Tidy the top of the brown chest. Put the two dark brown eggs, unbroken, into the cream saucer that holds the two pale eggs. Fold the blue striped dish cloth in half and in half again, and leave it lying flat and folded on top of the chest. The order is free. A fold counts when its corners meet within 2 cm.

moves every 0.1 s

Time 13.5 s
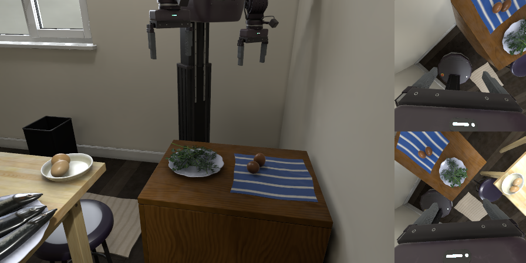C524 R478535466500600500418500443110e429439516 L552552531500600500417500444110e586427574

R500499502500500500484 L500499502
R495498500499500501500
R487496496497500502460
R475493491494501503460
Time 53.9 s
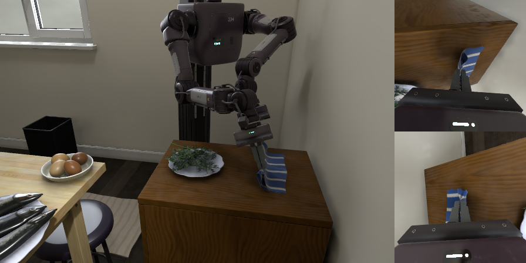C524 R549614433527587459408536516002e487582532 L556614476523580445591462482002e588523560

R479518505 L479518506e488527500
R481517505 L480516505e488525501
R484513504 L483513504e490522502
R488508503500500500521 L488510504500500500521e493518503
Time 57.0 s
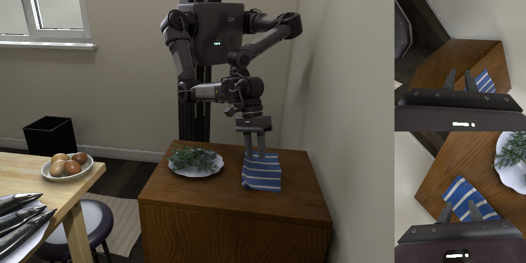C524 R545609441510595471444530577039e491580531 L557615514529591470554459427023e595517563

R507500507507516498500 L515498526511512492500e496478499
R508500508507516498500 L515498526511512492500e497482500
R507503510507516498500 L515499527511512492500e500489501
R506503510507516498500 L514498526511512492500e496486500
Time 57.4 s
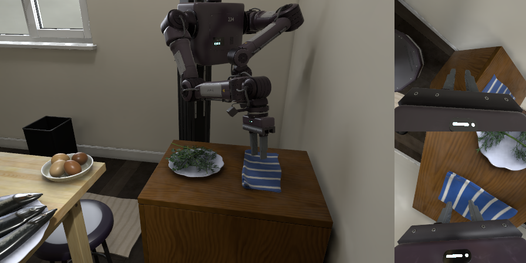C524 R548610444507598479466522592039e494578529 L564614525535591479535467412023e594509563

R506504511507516498500 L514498526511512492500e493481500
R506504511507516498500 L514498526511512492500e494486500
R506503511507516498500 L515498526511512492500
R507503511506517498500 L515497525511512492500
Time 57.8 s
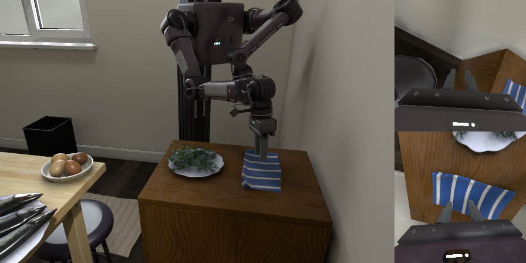C524 R550612449506599489491512599039e498576529 L570613536543589487514480403023e592503563

R507505511507517498500 L515497525511512492500
R507505510507516498500 L515498525510512492500
R506513509506514499500 L514498525510512493500e490492499
R504522507504511499500 L513498523510511493500e487486499
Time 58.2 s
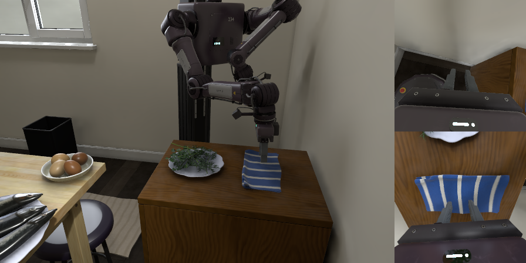C524 R553617452506600497514502599039e501574529 L576613547551586493494495400023e589500563

R502523505502507499500 L510498517508508494500e491491499
R501518503 L506498512505505496500e496497499
R500510501 L503499506
hold
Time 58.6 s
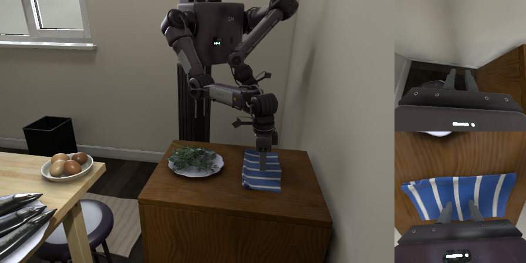C524 R553624453507600498519501598039e502575530 L579612551555583495487502401023e586498562

L501499501500500500500
L500499501
R500499502
R499502502
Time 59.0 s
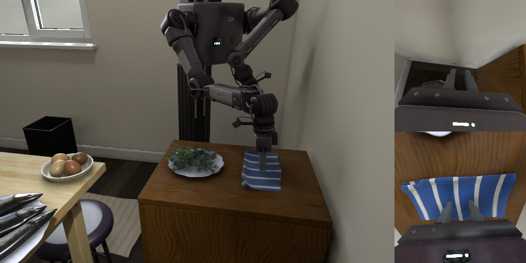C524 R553624453507600498518501598039e502575531 L579612551555583495487502401023e586498562

R498505501
R498505501
R500502502
R500500502
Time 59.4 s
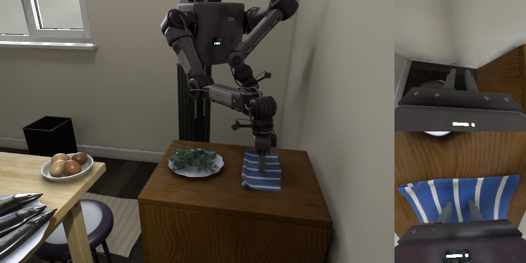C524 R553626453507600498518501598039e502575531 L579612551555583495487502401023e586498562

R500500501500500500491
R499500501
R499500501500500500490
R499501501
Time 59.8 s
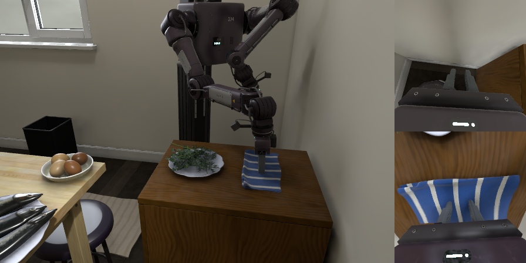C524 R553627453507600498518501598039e502575531 L579612551555583495487502401023e586498562

R500502501
R500502501500500500490
R499503502500500500490
R500503501500500500490
